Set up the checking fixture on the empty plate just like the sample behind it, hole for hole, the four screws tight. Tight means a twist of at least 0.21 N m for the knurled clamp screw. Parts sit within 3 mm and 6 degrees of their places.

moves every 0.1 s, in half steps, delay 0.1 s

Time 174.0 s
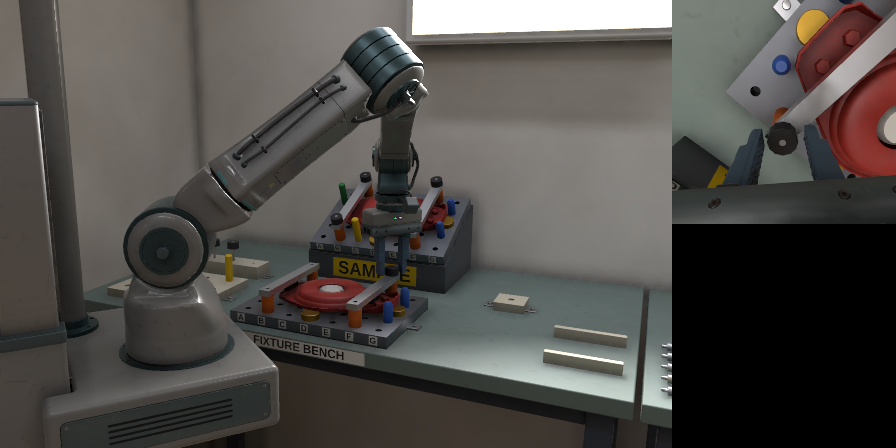C512 R529595569501600501418501443038e519500488

R500500500500384500500e529538482
R500500500500388500500
R500500500500408500500
R500500500500432497500e516522491
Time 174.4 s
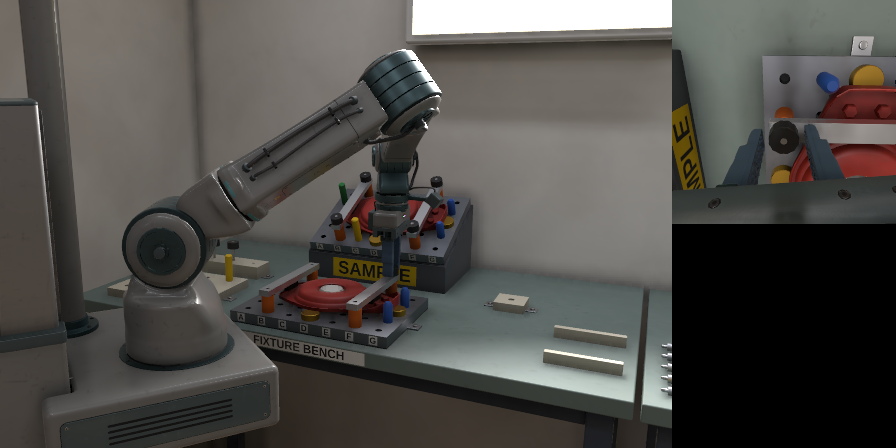C512 R529595569500600501490501401038e524507484

R500500500500462497500
R500500500500486500500
hold
R498500501500500500462
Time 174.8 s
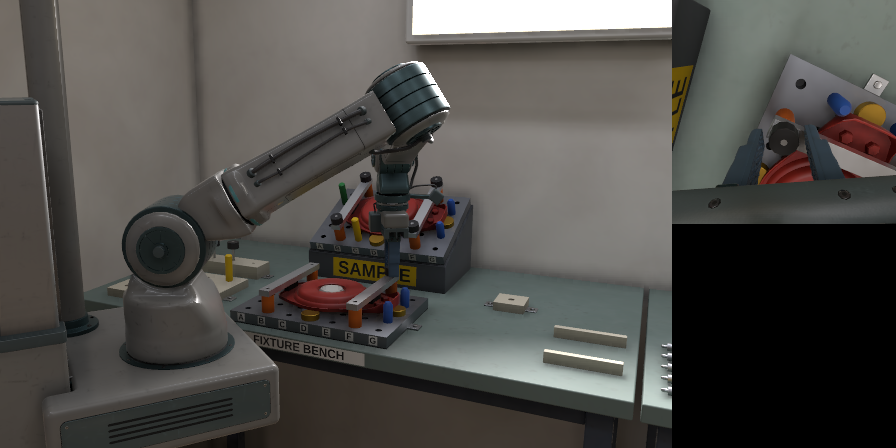C512 R529595569500600501507501400038e526509484

R500500500
hold
hold
R500500500500508500500
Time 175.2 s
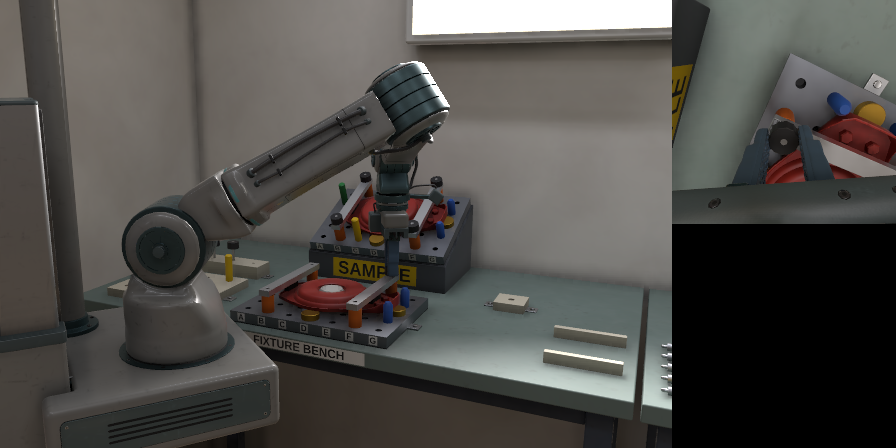C512 R529595569501600501507501400027e525508484

R500500500501546502500
R500500500501588502500
R500500500501610502500e476466515
R500500500501614502500
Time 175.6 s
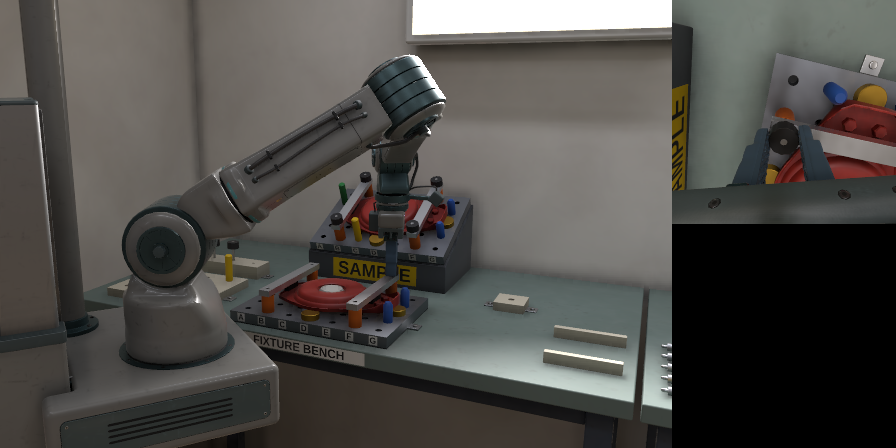C512 R529595569500600501458501409027e522503486

R500500500501614502500e475468516
R499500498500616500500
R499500498498616501500
R499500498500616503500e471468521
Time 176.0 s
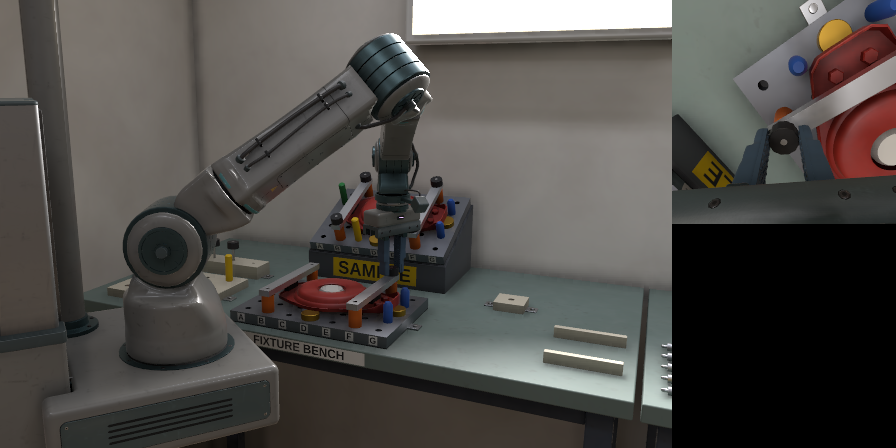C512 R529595569501600501405501469027e516496490

R499500498501614502500
R499500498501614502500
R499500498500616503500e469474522
R496500498500616503500
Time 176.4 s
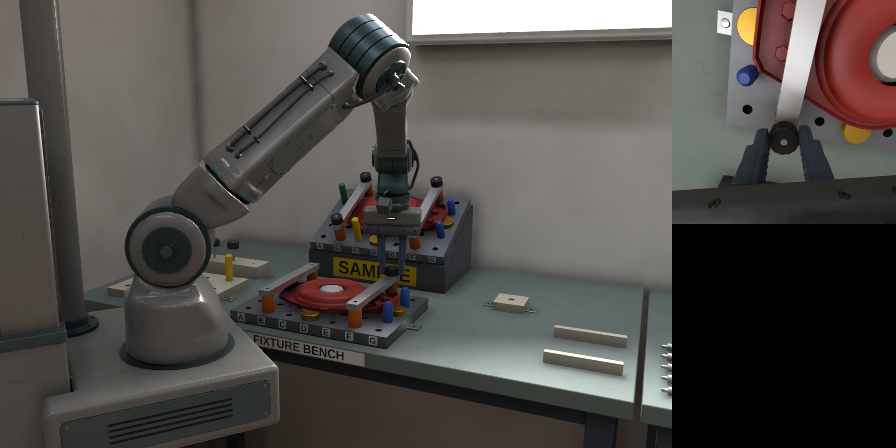C512 R529595569501600502407500538027e510490494

R496500498500616503500
R496500498500614503500e471480524
R496500498500614503500
R496500498500616503500
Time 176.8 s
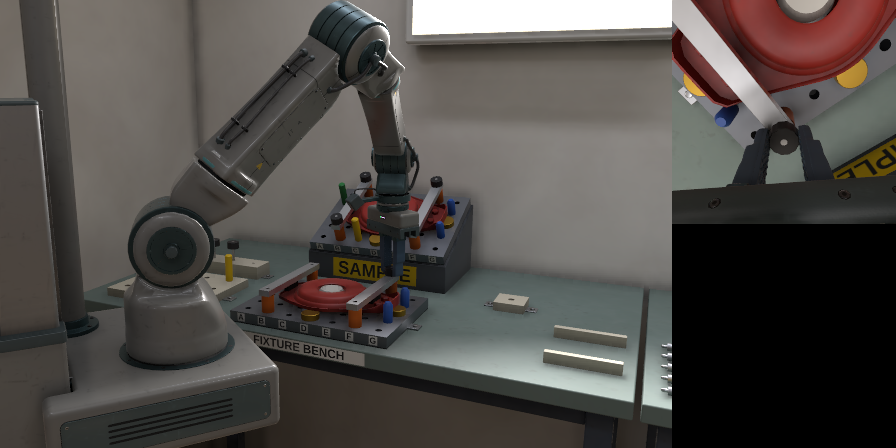C512 R529595569501600502474499596027e503486500

R496500498500616503500
R497500500500614503500e472486523
R497500500501614502500
R497500500501616502500
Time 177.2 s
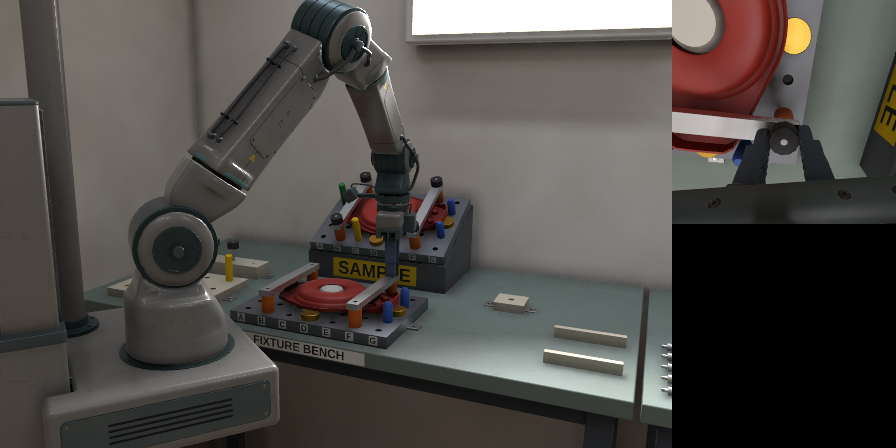C512 R529595569501600501543499590027e497483505

R497500500501616502500e474490522
R497500500500616503500
R497500500500614503500
R497500500498608501500
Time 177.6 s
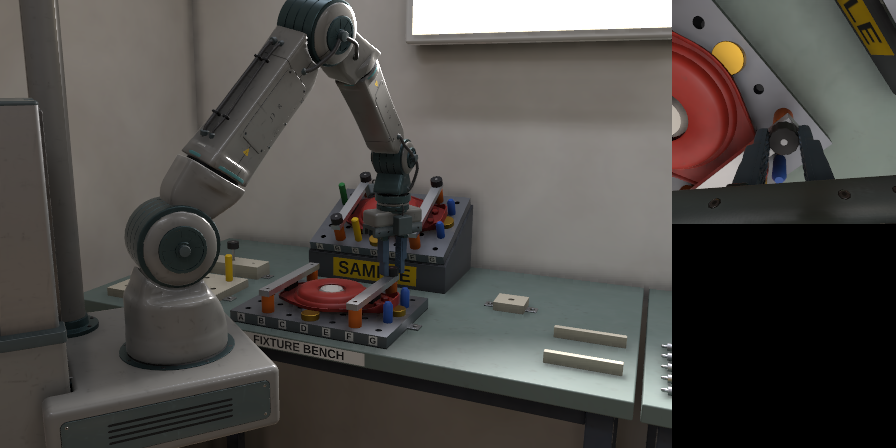C512 R529595569500600502598500521027e492481510

R499500498500570500500
R498500497500530500500
hold
hold
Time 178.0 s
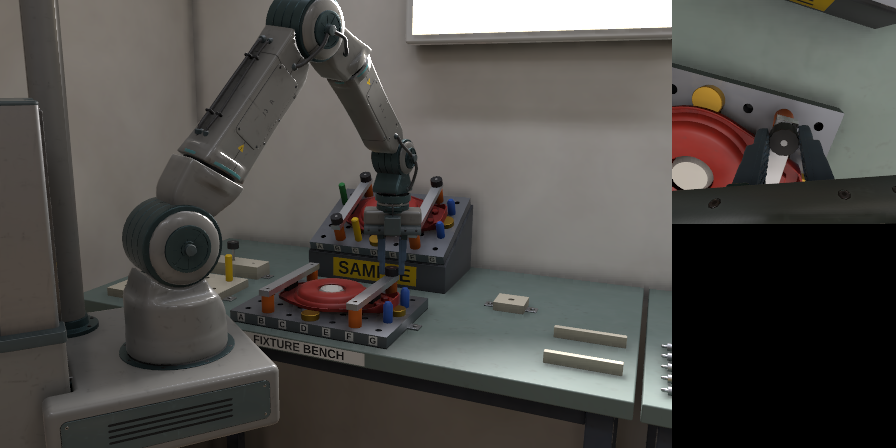C512 R529595569501600502599500490027e489480512

R497500500498500501511
hold
R500500500500492500500
R500500500500452500500e515502487
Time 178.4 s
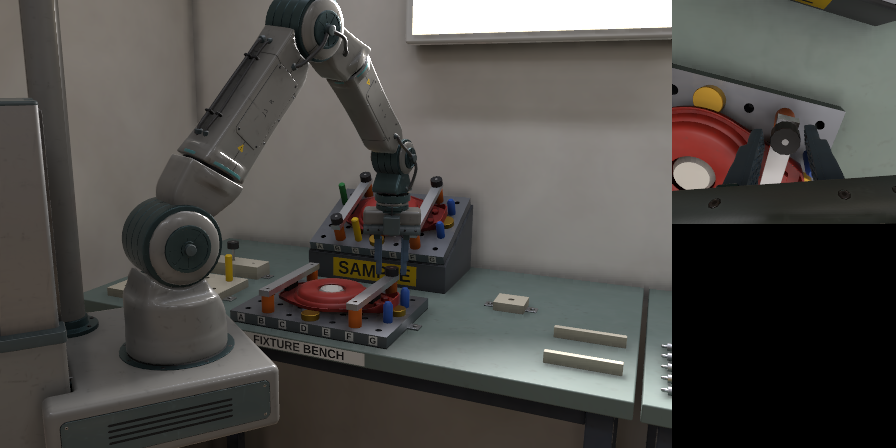C512 R529595569500600501599500490038e489480512

R500500500500414500500
R502500499499410498500
R500500500500430500500
R499500498500462500500
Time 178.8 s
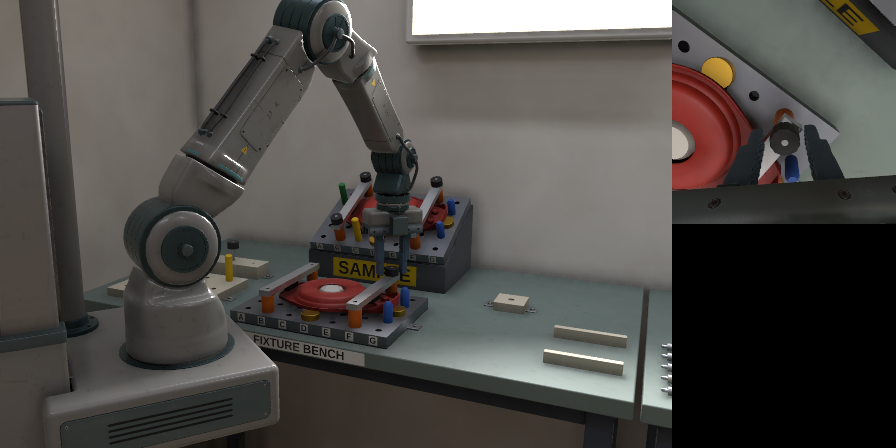C512 R529595569500600501589499545038e493481509

hold
R500500500
R498500501500500500462
R500500500
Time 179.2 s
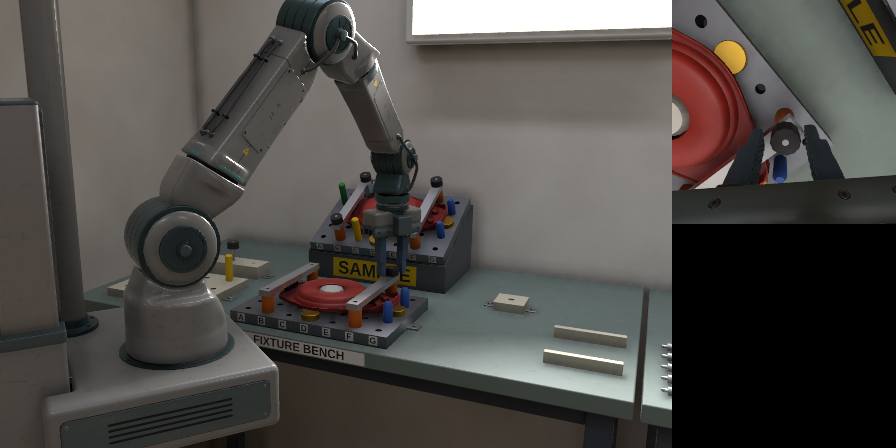C512 R529595569500600501587499550038e493481509

hold
hold
R499500498500506500500
R499500498500532500500
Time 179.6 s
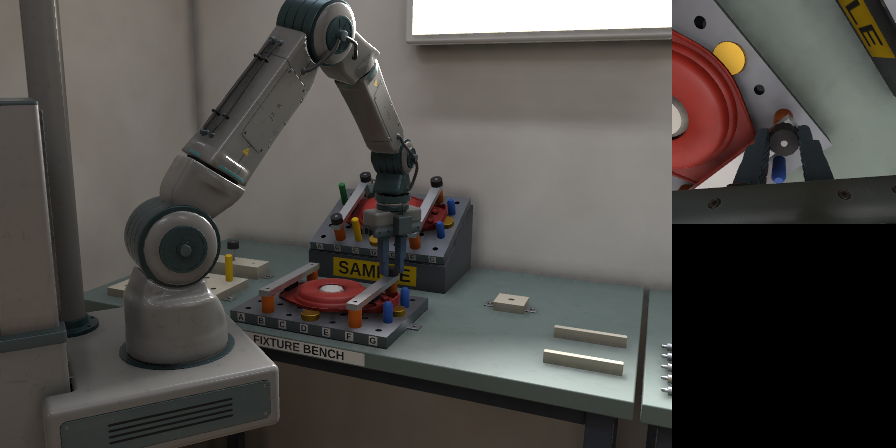C512 R529595569501600501587499549026e493481509

R499500498500562500500e489496508
R498500497500580500500
R498500497501580502500
R498500497501552502500
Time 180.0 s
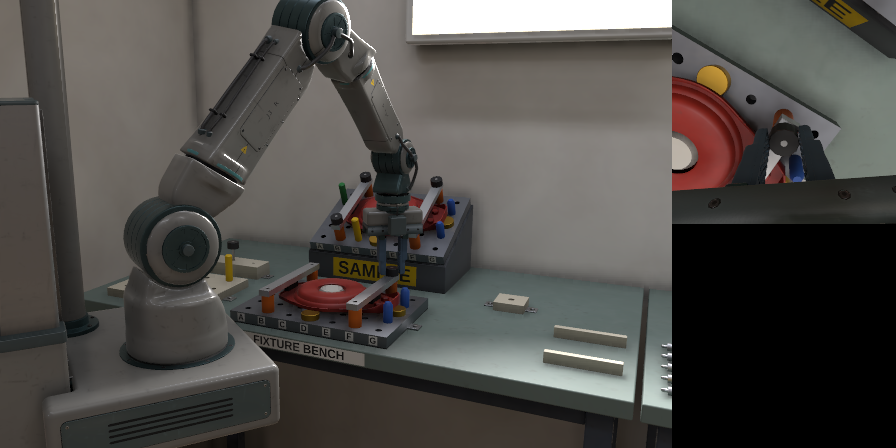C512 R529595569501600502600499504027e491480511

R497500500500522500500
hold
hold
R498500501500502500511
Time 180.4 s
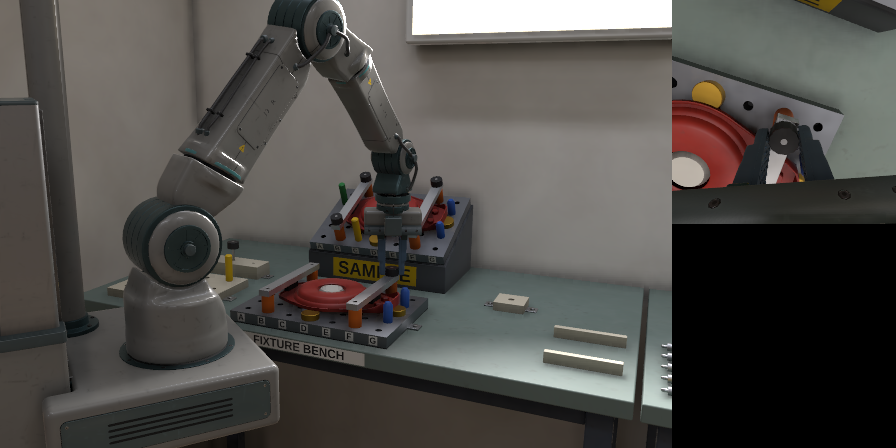C512 R529595569501600502600499496026e490480512

hold
hold
hold
R500498500
R500492500
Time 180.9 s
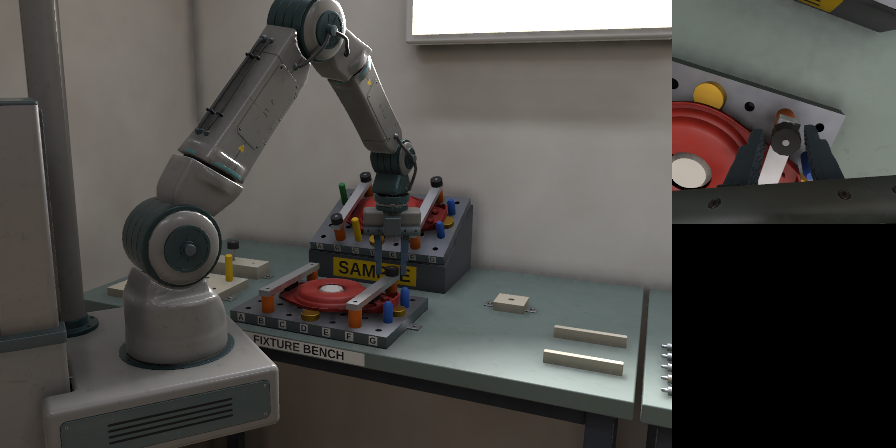C512 R529595569501600502600500495037e490480512

R500484500
R502474499
R498468501500498500500
R481470511498482501500
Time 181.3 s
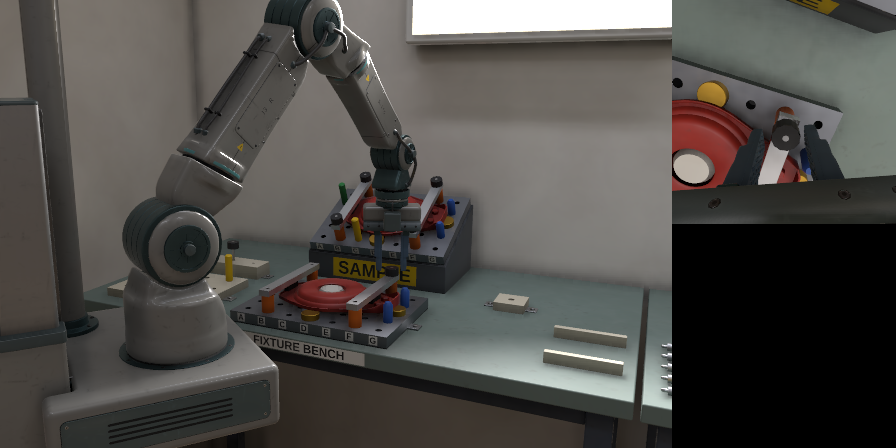C512 R529591569501600502600499495037e488478510

R460474527500462500504
R436482544500442500500
R417486556500426500500e490500510
R406490564498416501500
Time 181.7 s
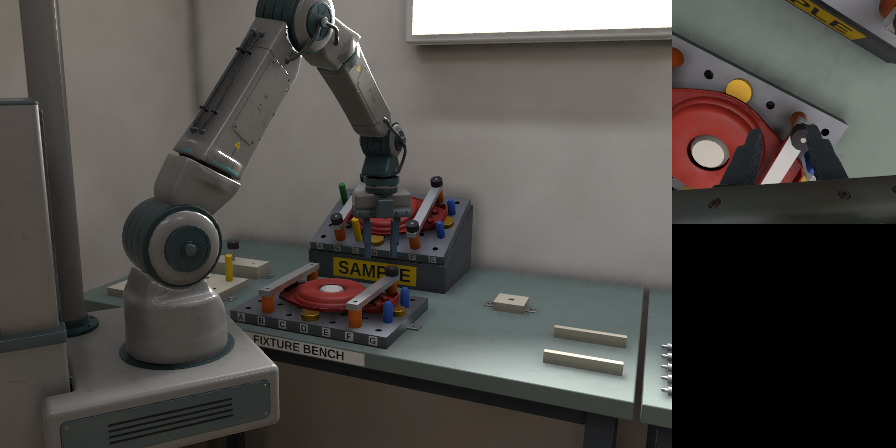C512 R520587575500600502597499525041e485477511

R404494565500414500500
R404496568500412500500
R402498566500412500500
R404498568500412500500
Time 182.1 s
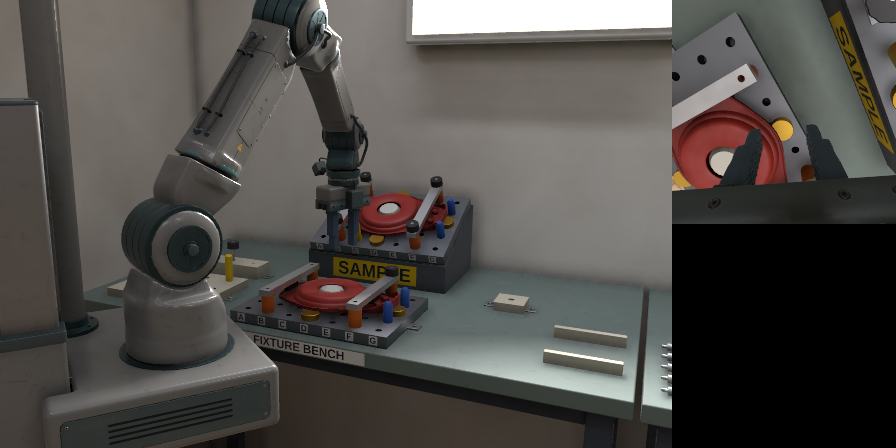C512 R500585589500600501564499577041e483479517

R402498566501414502500e502524540
R402498566501414502500e503530545
R402500566500412500500e499534550
R404502568500412500500
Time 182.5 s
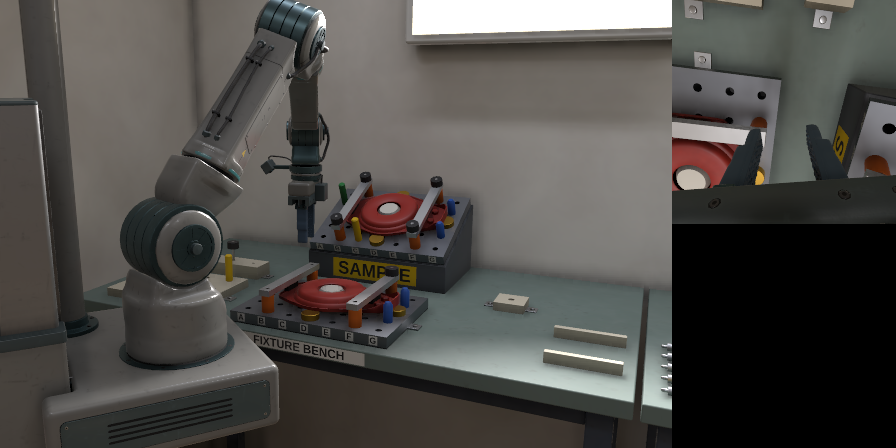C512 R477585604499600500500500600041e483484526

R404502568500412500500
R405504567500414500500
R402506566502414499500
R404510565502416499500
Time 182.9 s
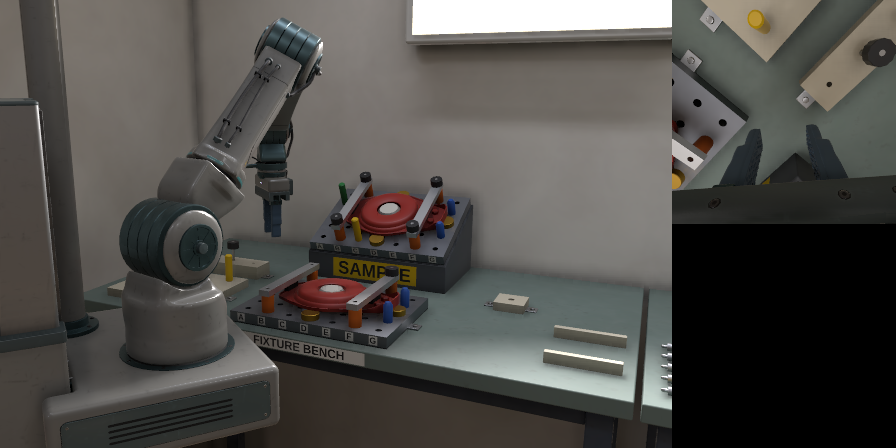C512 R460586617500600500448500586041e480493539

R411512561500420500500e477558564
R426516552501430502500
R444522541501446502500
R465522523503466500500
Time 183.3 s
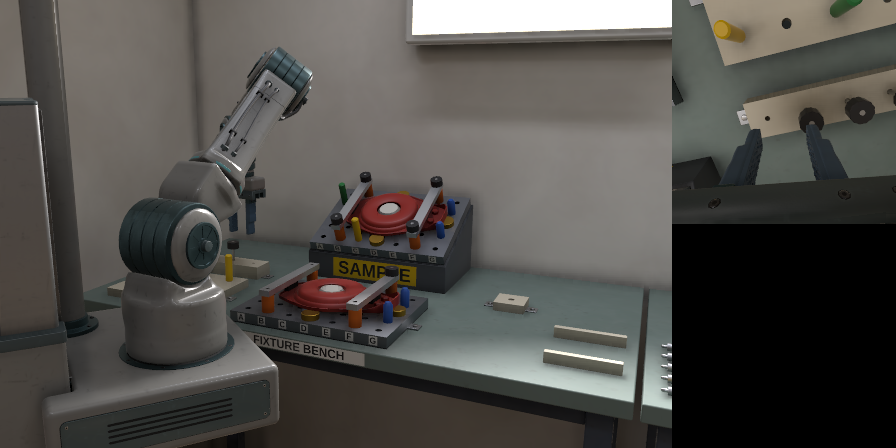C512 R442589629499600500410499544041e475504551

R483520510502484499500
R497512502500494500500
hold
hold
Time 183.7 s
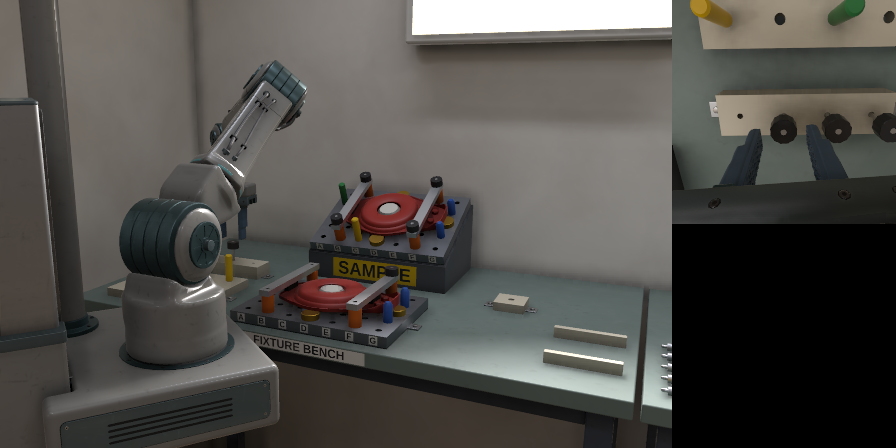C512 R440592631500600500407500536041e474507553

hold
R502500499
hold
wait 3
R502512499
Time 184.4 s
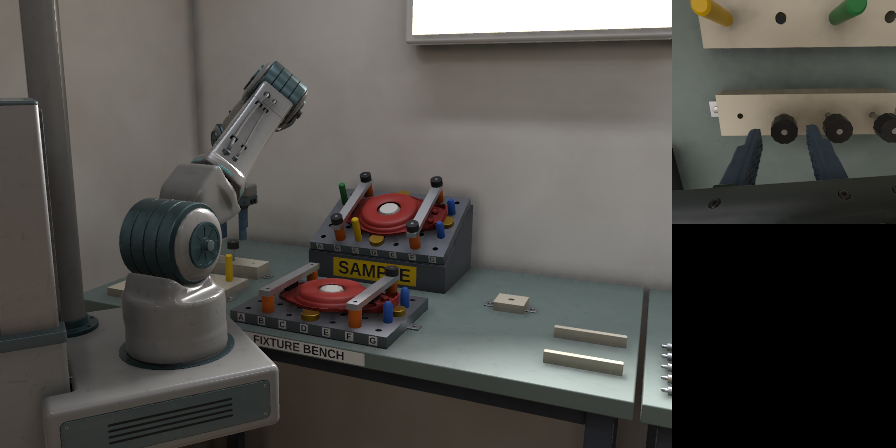C512 R440592631500600500407500537041e474507553

R499522498502500499500
R499526498
R500520500
R502514499
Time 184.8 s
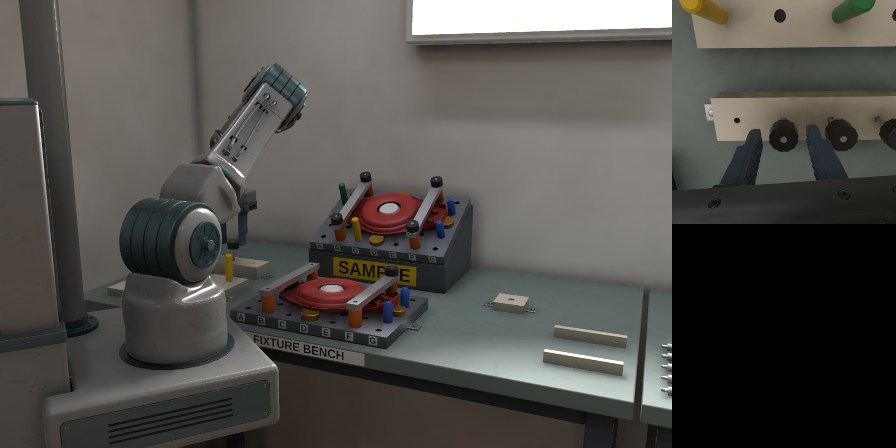C512 R440597631500600501407500536041e474508554

R500506500500500500460
R500502500500500500460
R500500500500500500463
hold
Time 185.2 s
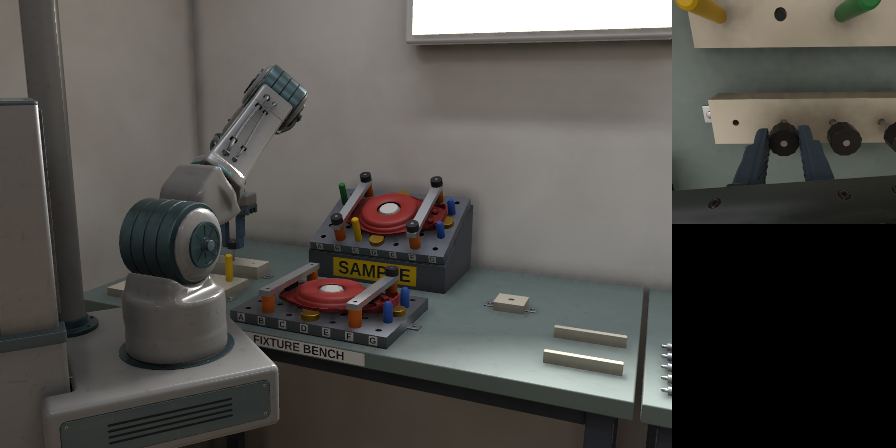C512 R440597631500600501407500536027e474508554

hold
R500492500
R500482500
R500466500
R502456499
